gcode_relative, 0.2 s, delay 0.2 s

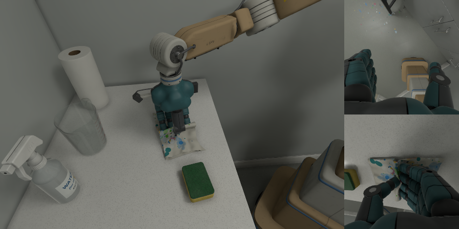R 451 -602 41, 1 4 -100, -57 -82 -4, 0, tips 0 -17 180, 43 5 183, 14 5 184, -14 5 184, -43 5 183. L 654 241 88, 0 0 -100, 0 -100 0, 156, tips 0 97 180, 43 -93 183, 14 -93 183, -14 -93 183, -43 -93 183. Camera 766 -301 516, -51 -51 -70, -66 75 -6

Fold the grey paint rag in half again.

T1 G91 G1 X2.7 Y4.3 Z24.9 A2.2 B-1.5 C0.0 S0.0
T2 G91 G1 X-0.3 Y0.4 Z0.1
